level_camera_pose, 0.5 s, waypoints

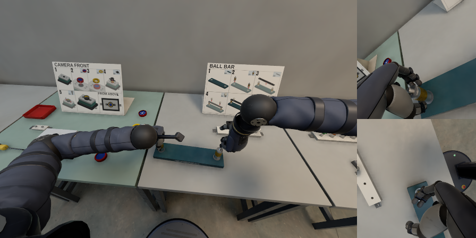R 182 398 307, -25 65 71, 33 75 -57, 37, tips 15 21 124, 24 72 125, 6 73 125, -10 40 66, -21 39 60. L -83 489 324, 0 100 0, 0 0 -100, 33, tips 15 -23 125, 24 -71 126, 7 -71 125, -10 -40 66, -22 -39 60. Camera 556, 0 71 70, 100 0 0
R545600327475565571533575443037t500500500i500500500m500500500r500500500l500500500 L479622331500600500500500400033t500500500i500500500m500500500r500500500l500500500

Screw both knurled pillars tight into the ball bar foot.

R544602323498598519494519402037i501500500m500501500 L479622331500600500498500400033
